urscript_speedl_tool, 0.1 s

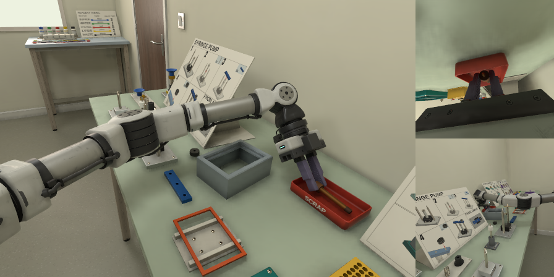R 269 369 474, 35 73 -59, 86 0 52, 20. Base. Camera 397, 2 48 88, 100 -3 0

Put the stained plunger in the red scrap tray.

speedl(in_tool([0.004, 0.003, 0.004, 0.00, 0.00, 0.00]), a=5)
rq_move(178)
set_base([0.000, 0.000, 0.00])
